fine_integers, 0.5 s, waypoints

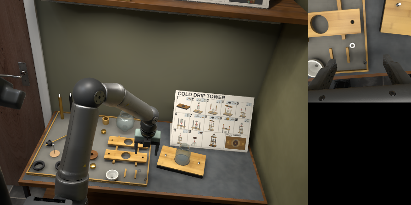R 425 -235 922, 6 0 -100, 0 -100 0, 80. Base. Camera -552 -232 1910, 81 -1 -59, 4 -100 8
42541,-23531,92187,-31369,62,-953,8014,0,0,0

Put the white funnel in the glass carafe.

36770,-9934,86757,-31391,80,13,8114,-1,-9,1
